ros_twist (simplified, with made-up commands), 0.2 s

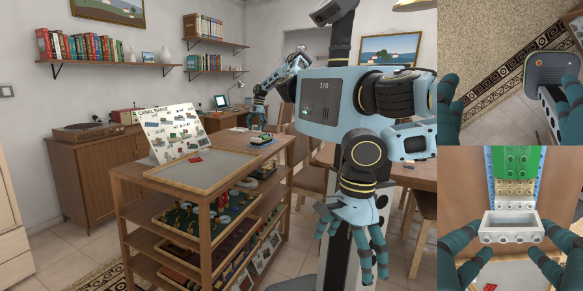R 24 -647 117, 21 15 -97, -55 83 1, 59, tips 19 -36 131, 19 39 132, -19 30 131, -19 -29 131. L 282 344 69, 0 0 -100, 0 -100 0, 112, tips 19 66 131, 19 -66 131, -19 -66 131, -19 66 131. Base. Camera 655 675 421, -28 -92 -27, -96 29 -2

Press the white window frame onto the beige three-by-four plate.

right_twist: {linear: {x: -0.023, y: -0.008, z: -0.097}, angular: {x: 0.00, y: 0.00, z: 0.00}}
right_gripper: {position: 0.044}
right_thumb: {thumb_x: 0.000, thumb_y: 0.000, thumb_z: 0.000}
right_index: {index_x: 0.000, index_y: -0.005, index_z: 0.001}
right_middle: {middle_x: 0.000, middle_y: 0.000, middle_z: -0.001}
right_ring: {ring_x: 0.000, ring_y: 0.000, ring_z: -0.001}
left_twist: {linear: {x: 0.000, y: 0.000, z: 0.000}, angular: {x: 0.00, y: 0.00, z: 0.00}}
left_gripper: {position: 0.112}
left_thumb: {thumb_x: 0.000, thumb_y: 0.000, thumb_z: 0.000}
left_index: {index_x: 0.000, index_y: 0.000, index_z: 0.000}
left_middle: {middle_x: 0.000, middle_y: 0.000, middle_z: 0.000}
left_ring: {ring_x: 0.000, ring_y: 0.000, ring_z: 0.000}
cmd_vel: {linear: {x: 0.000, y: 0.000}, angular: {z: 0.00}}
